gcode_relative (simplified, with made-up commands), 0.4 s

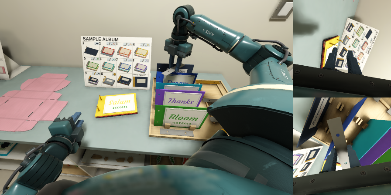R 432 -455 194, 0 0 -100, -99 -11 0, 27. L 470 5 110, 83 -45 -34, 30 -17 94, 26. Base. Head -36 44. Camera 96 -48 486, 58 -42 -70, -59 -81 0

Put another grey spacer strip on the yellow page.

T1 G91 G1 X35.6 Y86.2 Z-0.6 A0.2 B0.0 C16.0 S16.8
